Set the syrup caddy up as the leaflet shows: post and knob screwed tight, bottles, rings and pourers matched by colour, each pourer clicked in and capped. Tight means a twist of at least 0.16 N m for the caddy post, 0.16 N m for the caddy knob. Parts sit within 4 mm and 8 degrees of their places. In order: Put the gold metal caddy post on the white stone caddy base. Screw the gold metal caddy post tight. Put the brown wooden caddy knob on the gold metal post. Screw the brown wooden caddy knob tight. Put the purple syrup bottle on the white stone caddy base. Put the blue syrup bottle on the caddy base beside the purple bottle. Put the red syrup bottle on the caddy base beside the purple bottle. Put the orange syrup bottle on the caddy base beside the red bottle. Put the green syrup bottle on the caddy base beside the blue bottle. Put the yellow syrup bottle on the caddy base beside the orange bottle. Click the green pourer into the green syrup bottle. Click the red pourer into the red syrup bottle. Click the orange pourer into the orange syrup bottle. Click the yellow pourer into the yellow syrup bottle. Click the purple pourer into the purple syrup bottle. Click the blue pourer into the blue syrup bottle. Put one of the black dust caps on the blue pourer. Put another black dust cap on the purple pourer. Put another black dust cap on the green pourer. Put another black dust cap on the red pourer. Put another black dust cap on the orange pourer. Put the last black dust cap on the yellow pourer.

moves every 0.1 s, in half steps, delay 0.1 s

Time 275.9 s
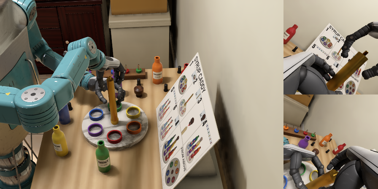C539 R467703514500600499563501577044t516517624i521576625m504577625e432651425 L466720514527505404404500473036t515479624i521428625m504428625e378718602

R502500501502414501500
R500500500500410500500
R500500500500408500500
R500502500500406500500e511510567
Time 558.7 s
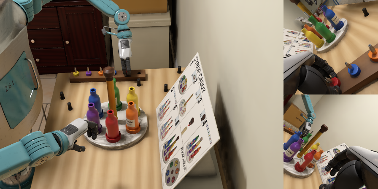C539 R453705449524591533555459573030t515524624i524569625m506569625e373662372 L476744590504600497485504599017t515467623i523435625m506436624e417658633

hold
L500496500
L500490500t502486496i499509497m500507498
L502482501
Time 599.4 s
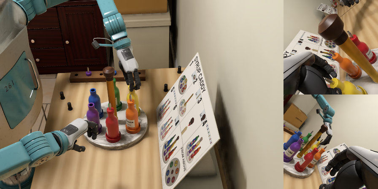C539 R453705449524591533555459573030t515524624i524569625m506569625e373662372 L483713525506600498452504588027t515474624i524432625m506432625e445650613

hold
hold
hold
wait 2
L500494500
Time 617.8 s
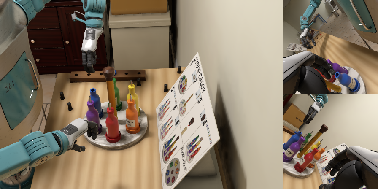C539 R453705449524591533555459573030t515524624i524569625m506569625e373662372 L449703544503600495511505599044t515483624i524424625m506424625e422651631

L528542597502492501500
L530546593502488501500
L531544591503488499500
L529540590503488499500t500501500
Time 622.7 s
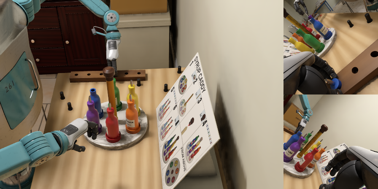C539 R453705449524591533555459573030t515524624i524569625m506569625e373662372 L462744589504600497494503600022t515475625i523438625m506439625e408657636

Lt502479494i499509497m499507497
hold
hold
hold
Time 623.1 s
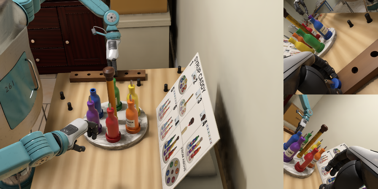C539 R453705449524591533555459573030t515524624i524569625m506569625e373662372 L462744589504600497494503600020t515475625i524439625m506440624e408657636

hold
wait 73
L498498499
hold
Lt502480494
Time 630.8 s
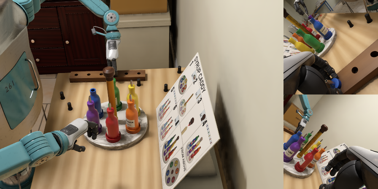C539 R453705449524591533555459573030t515524624i524569625m506569625e373662372 L462744589504600497494504600016t515472624i524440625m506441624e408657636

Li498510497m500508497
Lt501483495
L500498500
hold
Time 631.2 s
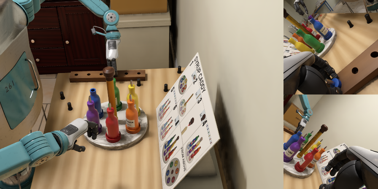C539 R453705449524591533555459573030t515524624i524569625m506569625e373662372 L462744589504600497494503600016t515471624i524440625m506441625e408657636

hold
hold
L500496500
L500492500
L500484500
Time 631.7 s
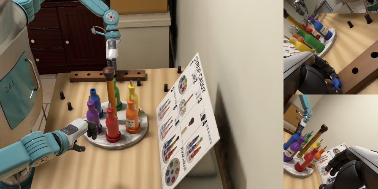C539 R453705449524591533555459573030t515524624i524569625m506569625e373662372 L462743589504600497494503600016t515471624i524440625m506441625e408657636

L501478503
L499474502
L499472497
L499470488
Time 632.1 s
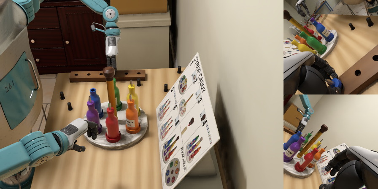C539 R453705449524591533555459573030t515524624i524569625m506569625e373662372 L462739590504600497494503600016t515471624i524440625m506441625e405656637

L497468479500502500500
L495460469t503484496m500509496
L493452462499504502500
L490446456
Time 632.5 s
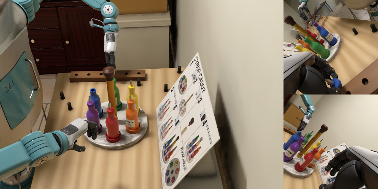C539 R453705449524591533555459573030t515524624i524569625m506569625e373662372 L461732585504600497495503600016t515471624i524440625m506441625e403655638

L488444450500504500500
L486442445
L484444440500504500500
L483448437
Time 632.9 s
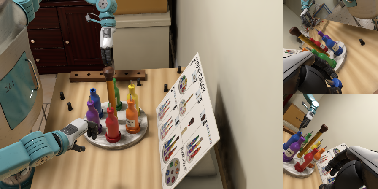C539 R453705449524591533555459573030t515524624i524569625m506569625e373662372 L459720575504600497497503600016t516472624i524440625m506441625e402655638

L482454434
L482460430
L483466426
L482472425497502501500
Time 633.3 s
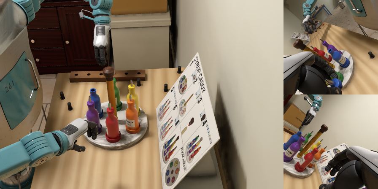C539 R453705449524591533555459573030t515524624i524569625m506569625e373662372 L455710561504600497499503600016t516472624i524440625m506441624e407654637

L480476425
L481478423
L486482421500498500500e568488472
L491490423500496500500
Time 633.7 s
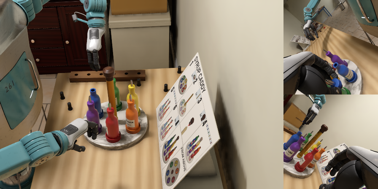C539 R453705449524591533556459573030t515524624i524569625m506569625e373662372 L450704543503600497499503600016t516472624i524440625m506441624e422653631

L496496428498494499500
L495502434498494499500
L497506446498494499500
L498516466
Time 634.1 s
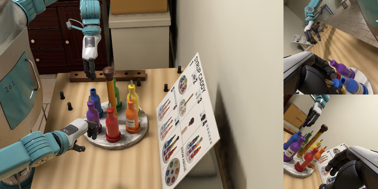C539 R453705449524591533556459573030t515524624i524569625m506569625e373662372 L449703529504600497496503600016t516472624i524440625m506441624e433651624

L498524486
L499522497
L500514500500500500500t501483495
hold
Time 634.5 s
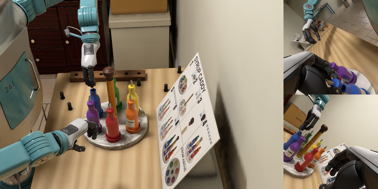C539 R453705449524591533555459573030t515524624i524569625m506569625e373662372 L449707525504600496494504600016t516472624i524440625m506441624e437653621

hold
hold
hold
L500502500502500501500
L501502498503500499500
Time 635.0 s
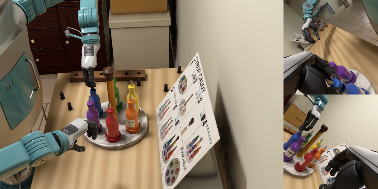C539 R453705449524591533555459573030t515524624i524569625m506569625e373662372 L449708525504600497494504600016t515472624i524440625m506441624e437653621

L501504498505500498500
L499504497
L500504496504500500500
L502504496504500500500
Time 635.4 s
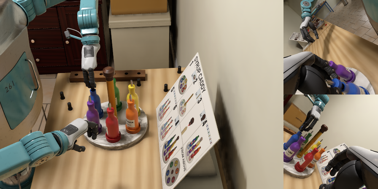C539 R453705449524591533555459573030t515524624i524569625m506569625e373662372 L449709524504600499494501600016t515472624i524440625m506441624e438653619

L501506498
L500506500
L499506502
L499508502
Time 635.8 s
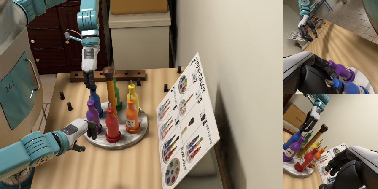C539 R453705449524591533555459573030t515524624i524569625m506569625e373662372 L449710524504600501494499600016t515472624i524440625m506441624e440653618

L500508500
L500508500
L500508500
L500508500
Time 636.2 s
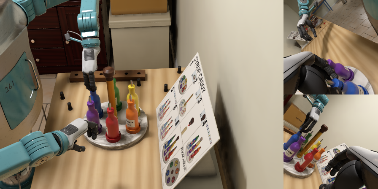C539 R453705449524591533555459573030t515524624i524569625m506569625e373662372 L449712524505600501494499600016t515472624i524440625m506441624e440654618

L500508500
L500508500
L500510500
L500510500
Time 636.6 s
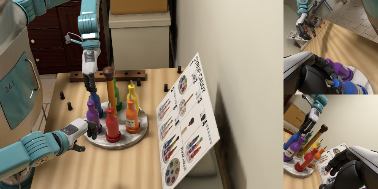C539 R453705449524591533555459573030t515524624i524569625m506569625e373662372 L449713524504600501494499600016t515472624i524440625m506441624e440655618

L500508500
L499510502
L499510502
L499510502502500501500
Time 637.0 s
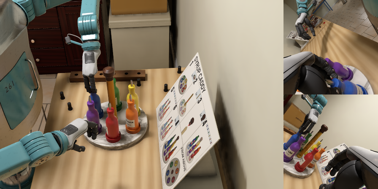C539 R453705449524591533555459573030t515524624i524569625m506569625e373662372 L449714524505600501494499600016t515472624i524440625m506441624e440655618

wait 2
L501506503
L501504503
L499502502
L499498502
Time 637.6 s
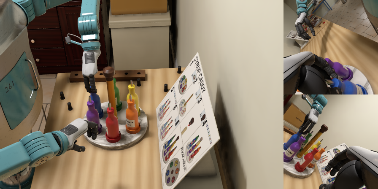C539 R453705449524591533555459573030t515524624i524569625m506569625e373662372 L449714524505600502494499600016t515472624i524440625m506441624e440655618

L499496502
L500494500
hold
hold
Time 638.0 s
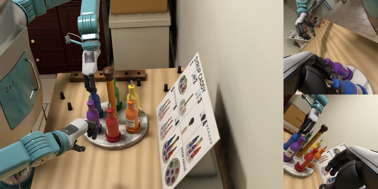C539 R453705449524591533555459573030t515524624i524569625m506569625e373662372 L449713524504600502494499600016t515472624i524440625m506441625e440655618

hold
L500502500
L499506502t500488497i498507498m500507497
Lt500496499i499503499m500502499
Lt500501500i500499500m500499500
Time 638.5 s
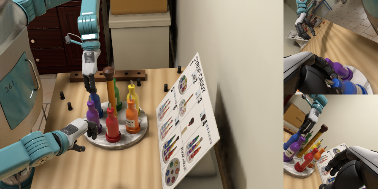C539 R453705449524591533555459573030t515524624i524569625m506569625e373662372 L449714524504600502494499600016t515472624i524440625m506441625e440655618

Lt500501500i500499500
Lt500502500i500498500m500498500
Lt500502500i500498500m500497500
Lt500505500i500493500m500492500
Lt500510500i500487500m500485500
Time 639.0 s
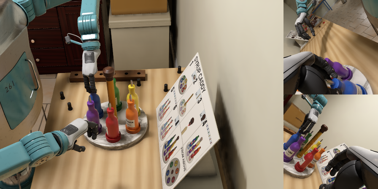C539 R453705449524591533556459573030t515524624i524569625m506569625e373662372 L449714524504600502494499600021t515474624i524437625m506439625e440655618

Lt500508500i500488500
Lt500505500i499492500
Lt500501500
hold
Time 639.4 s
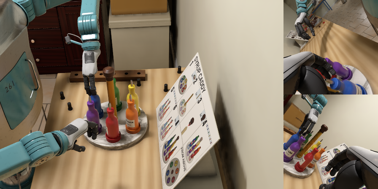C539 R453705449524591533555459573030t515524624i524569625m506569625e373662372 L449714524504600502494499600043t515483624i524424625m506425625e440655618

hold
hold
L500494500e501490498
L500484500
L500472500
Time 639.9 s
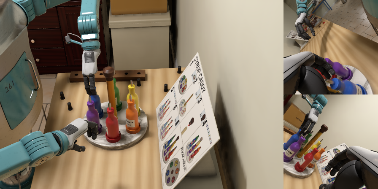C539 R453705449524591533555459573030t515524624i524569625m506569625e373662372 L449713524504600502494499600044t515483624i524424625m506424625e440654618

L499460502
L498450499500502500500
L496448500500506500500i500501500m500500501
L493464501497516501500
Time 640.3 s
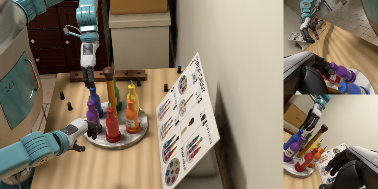C539 R453705449524591533555459573030t515524624i524569625m506569625e373662372 L448704524505600502495499600044t515483624i524424625m506424625e439651619

L490484507497526501500t500499500m500499500
L490498508497532501500m500501500
L487500509497534501500
L485500509499534502500
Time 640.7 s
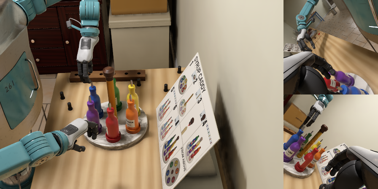C539 R453705449524591533555459573030t515524624i524569625m506569625e373662372 L446701526504600499515501599043t515482624i524425625m506424625e438650620

L482500509499534502500
L483500508497534503500t500499500i500501500m500501500
L483504508497536503500e506500496
L474518512499536502500t500495499i500502499m500503499
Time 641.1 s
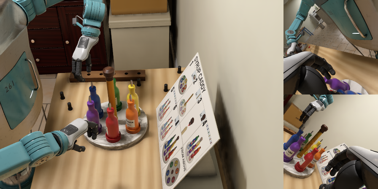C539 R453705449524591533555459573030t515524624i524569625m506569625e373662372 L443701528502600496539503592042t515482624i524425625m506425625e438651620

L467534518500534500500t500499500i500501500m500501500
L459554527500530500500
L451572535500526500500m500499500
L448578536499524502500
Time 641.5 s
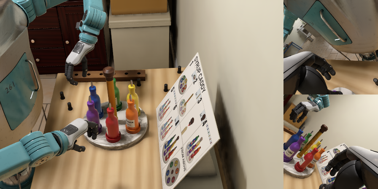C539 R453705449524591533555459573030t515524624i524569625m506569625e373663372 L435710532501600495560503580039t515480624i524426625m506426625e438654620

L452576533500522500500
L460572525500516500500
L468566516500508500500
L475558511502504501500e499514497
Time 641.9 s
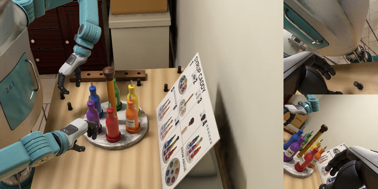C539 R453705449524591533555459573030t515524624i524569625m506569625e373663372 L426726538500600494570504571040t515480624i524426625m506426625e434660623

L481552507
L485548504
L487542505
L491530505
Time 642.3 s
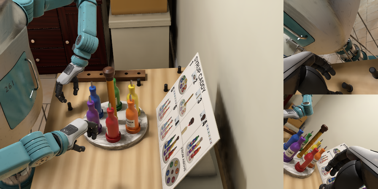C539 R453705449524591533556459573030t515524624i524569625m506569625e373662372 L422737540500600495571504570040t515480624i524426625m506426625e434664622

L495518502
L497508501
hold
hold
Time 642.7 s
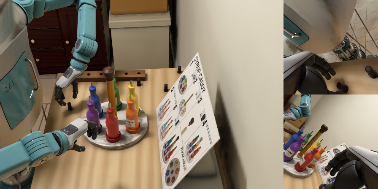C539 R453705449524591533555459573030t515524624i524569625m506569625e373662372 L421740540500600495571504570040t515480624i524426625m506426625e434666622

L500504500
L500510500t500498500i500502500m500502500
L497518501498500499500t500496500m500501500
L497524501t500498500m500501500
L499524502t500498500i500501500m500501500
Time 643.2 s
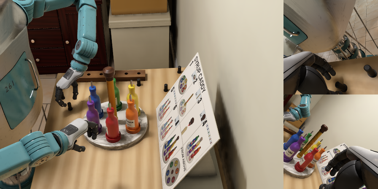C539 R453705449524591533555459573030t515524624i524569625m506569625e373662372 L421742540500600495571504570037t515479624i523427625m506427625e434667622

L500520500t500494499i500503500m500503500
L498514499t500499500i500501500m501500500
L500510500t500496500i500503500m500502500
Lt500503500i500499500m500501500
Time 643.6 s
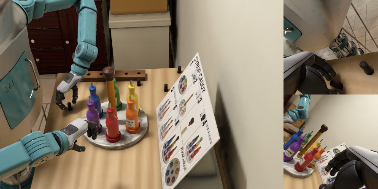C539 R453705449524591533556459573030t515524624i524569625m506569625e373662372 L421747541500600494571504570030t515475624i523430625m506429625e434669621

Lt500502500m500501500
Li500499500
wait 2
L500502500t500496500i500505500m500504500
Li500502500m500501500
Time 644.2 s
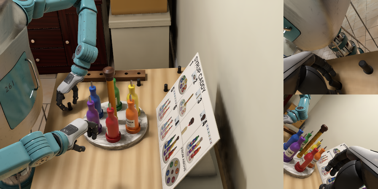C539 R453705449524591533555459573030t515524624i524569625m506569625e373662372 L421747541500600494571504570032t515477624i523429625m506429625e434669621

Lt500499500i500502500m500501500
Lt500496500i500505500m500504500
hold
Li500505500m500504500
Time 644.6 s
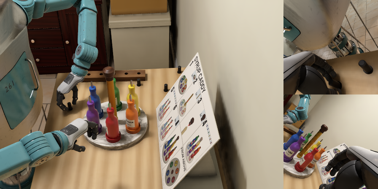C539 R453705449524591533555459573030t515524624i524569625m506569625e373662372 L421748541500600494571504570026t515474624i524433626m506432625e434669621

Lt500496500i500506500m500504500
Li500505500m500504500
Lt500497500i500506500m500504500
Lt500496500i500506500m500504500
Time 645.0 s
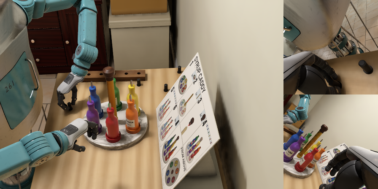C539 R453705449524591533555459573030t515524624i524569625m506569625e373662372 L421748541500600494571504570015t515469624i524440626m506438625e434669621

Li500506500m500504500
Lt500496500i500506499m500505500
Lt499500500i500502499m500501500
Lt500495499i500502499m500501499
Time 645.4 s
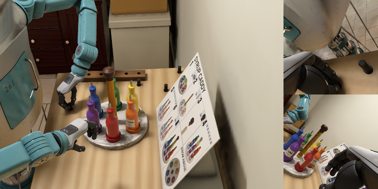C539 R453705449524591533555459573030t515524624i524569625m506569625e373662372 L421748541500600494571504570006t515466625i524447626m507442626e434669621

Lt501491497i499502499m500503498
Lt501488496i499504499m499505498
Lm499505497
Li499505498m499507497
